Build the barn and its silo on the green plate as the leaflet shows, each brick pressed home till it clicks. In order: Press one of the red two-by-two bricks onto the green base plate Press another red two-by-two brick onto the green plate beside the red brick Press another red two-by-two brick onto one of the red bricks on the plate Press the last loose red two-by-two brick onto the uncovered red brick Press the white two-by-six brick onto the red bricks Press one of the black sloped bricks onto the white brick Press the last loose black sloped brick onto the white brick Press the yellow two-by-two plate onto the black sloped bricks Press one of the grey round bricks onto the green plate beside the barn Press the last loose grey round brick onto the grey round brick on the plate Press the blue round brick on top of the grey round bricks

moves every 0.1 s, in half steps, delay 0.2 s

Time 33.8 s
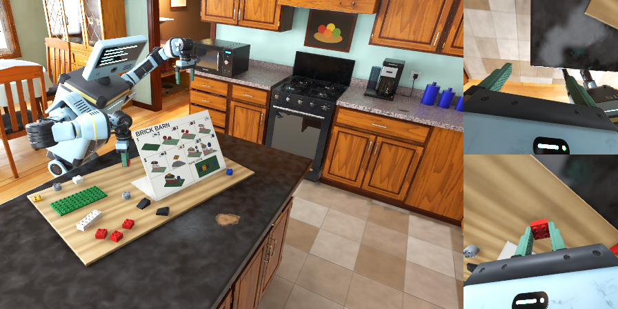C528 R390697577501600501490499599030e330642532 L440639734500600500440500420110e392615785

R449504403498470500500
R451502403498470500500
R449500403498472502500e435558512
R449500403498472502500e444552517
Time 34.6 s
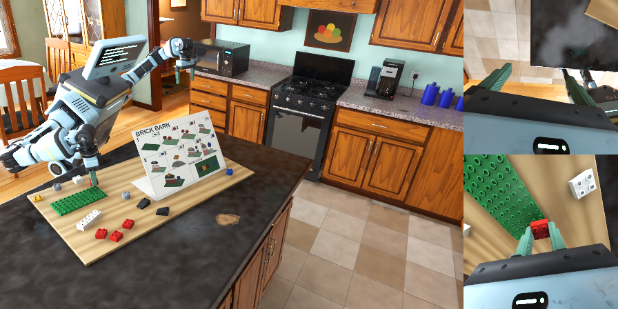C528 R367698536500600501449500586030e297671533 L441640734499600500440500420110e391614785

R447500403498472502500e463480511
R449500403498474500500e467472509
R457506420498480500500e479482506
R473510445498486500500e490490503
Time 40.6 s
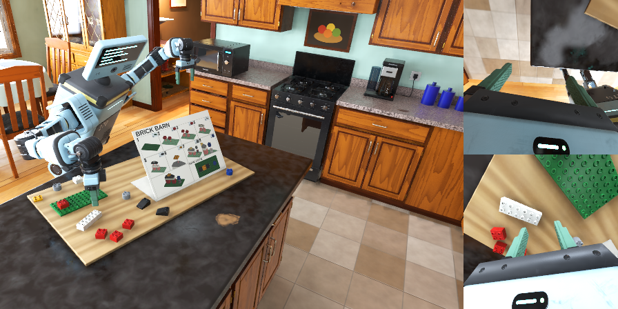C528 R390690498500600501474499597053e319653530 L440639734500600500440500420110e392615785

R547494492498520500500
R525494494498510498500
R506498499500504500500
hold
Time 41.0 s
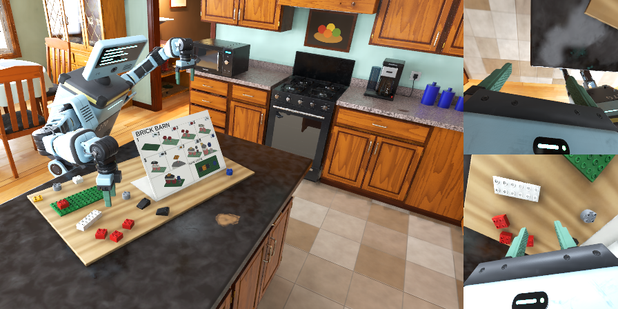C528 R403688496500600500493500600053e336648532 L441639734500600500440500420110e392615785

hold
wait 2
B501498499
B503492499
B505485498
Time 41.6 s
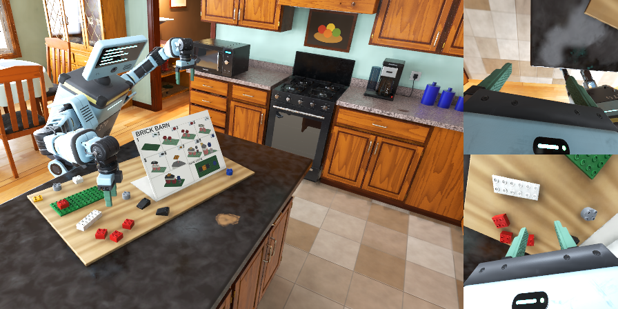C528 R403688496499600500494500600053e337648532 L440639734500600500440500420110e392615785

B507478496
B509472495
B510469495
B510469496
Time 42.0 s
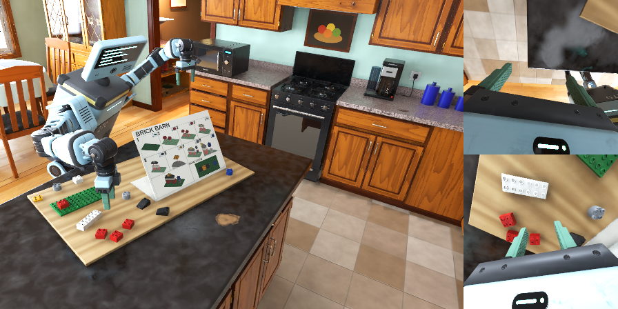C528 R402688489500600500495500600053e337648526 L442639727500600500439499421110e393615778

B510472496
B508478496
B505484497
B502492499
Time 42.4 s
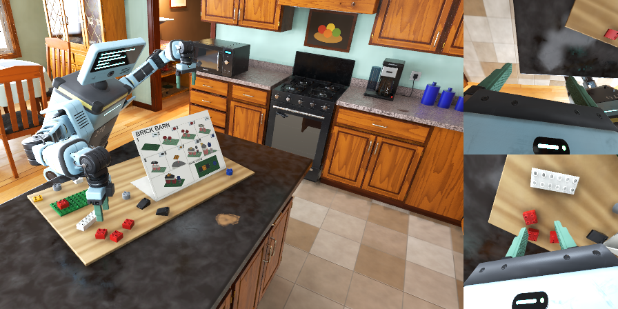C528 R402688474500600500496500600053e337648512 L445639711500600500438500422110e397615763

hold
hold
hold
hold
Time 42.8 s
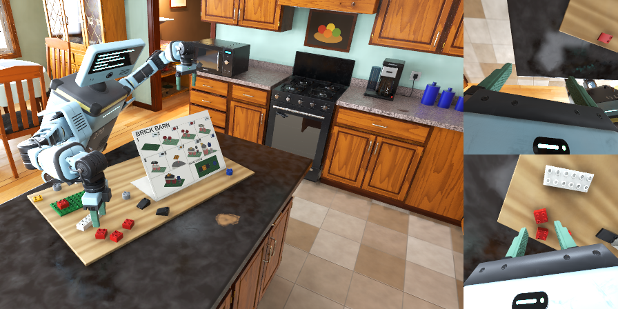C528 R402688469500600501497499600053e337648507 L445639705500600500438500422110e398615758

hold
hold
R500500500
hold
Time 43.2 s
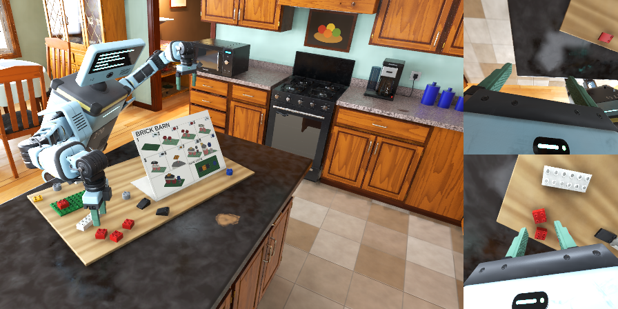C528 R402688469499600500497500600053e337648507 L446639706500600500438500422110e398615759

hold
R500502500
R500514498
R498526498
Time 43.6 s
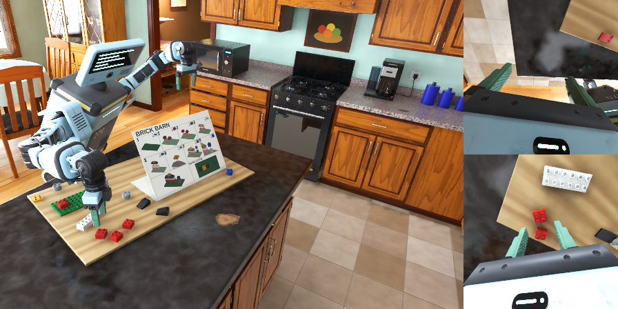C528 R402688469499600500497500600053e337648507 L446639706500600500438500422110e398615759

R498530498
R498526500
R500514500
hold
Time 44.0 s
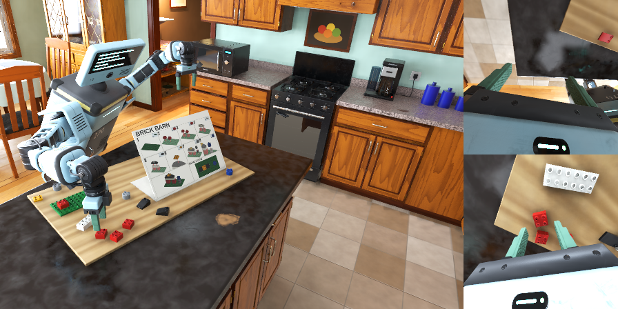C528 R401693469499600500497500600053e336649507 L446639706500600500438500422110e398615759

hold
R500514500
R500528500
R498536500500502500500
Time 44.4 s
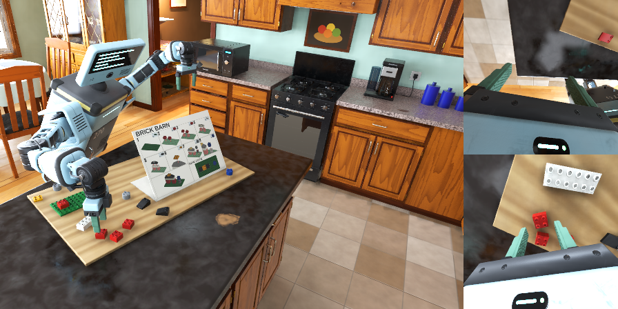C528 R401695469500600500497500600053e335650507 L446639706500600500438500422110e398615759

R496538500
R498532500
R500522500
R500510502
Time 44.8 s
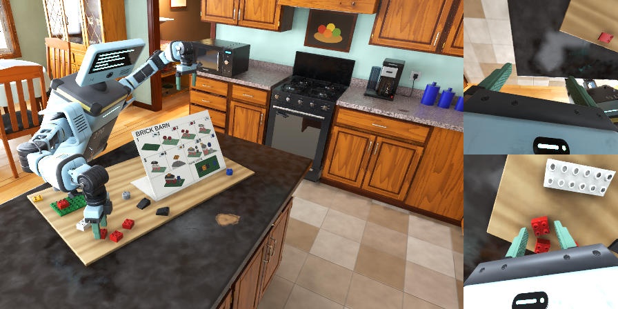C528 R401703469499600500498500600053e334652506 L446639706500600500438500422110e398615759

hold
R500500500
R500500498500500500460
R500500500500500500460
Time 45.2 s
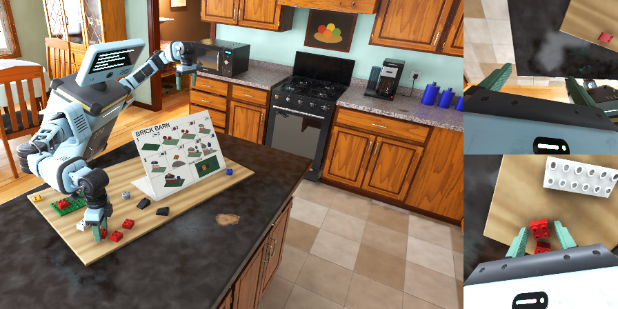C528 R401705469499600500497500600053e334653506 L446639706500600500438500422110e398615759

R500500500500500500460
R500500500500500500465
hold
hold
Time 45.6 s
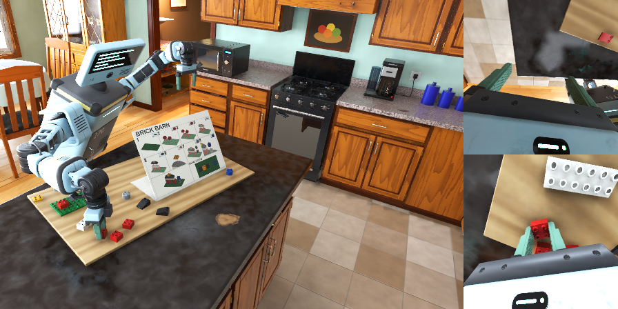C528 R401705469499600500498500600031e334653506 L446639706500600500438500422110e398615759

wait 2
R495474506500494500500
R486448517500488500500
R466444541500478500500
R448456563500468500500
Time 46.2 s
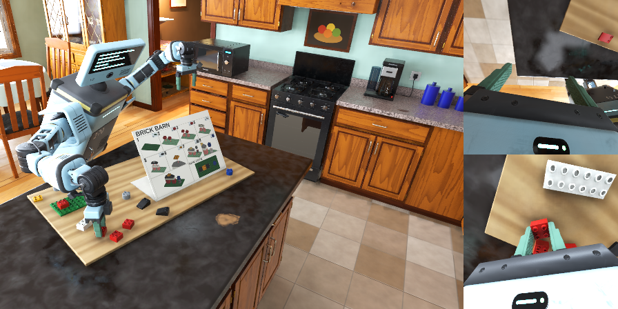C528 R400701470500600500494500600031e333652506 L446639706500600500438500422110e398615759

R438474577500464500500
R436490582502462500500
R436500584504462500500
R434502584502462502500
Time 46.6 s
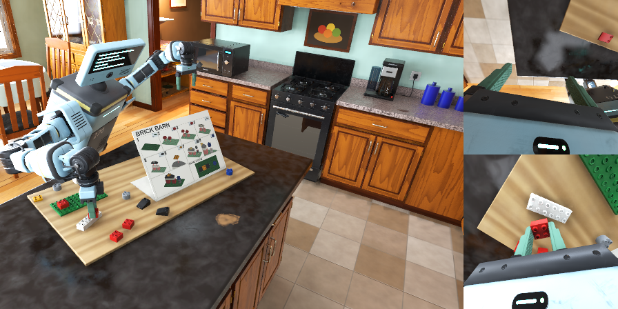C528 R389693484500600499471501596031e319654505 L445639706500600500438500422110e398615759

R432502584502462502500
R434502582502462502500
R434512582502462500500
R440524579502464500500
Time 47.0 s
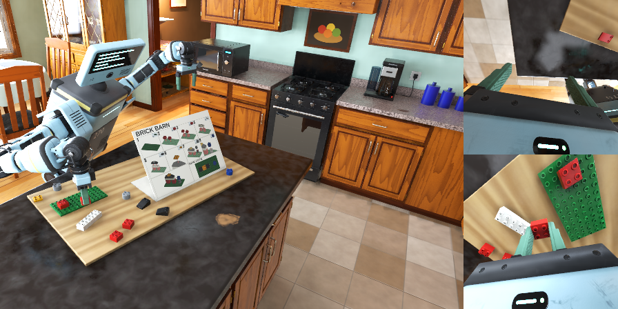C528 R375693502500600499445501584030e303661507 L445639706499600500438500422110e398615759

R456536558502472502500
R473538536502480502500
R487526515
R496510504502496500500e490496503
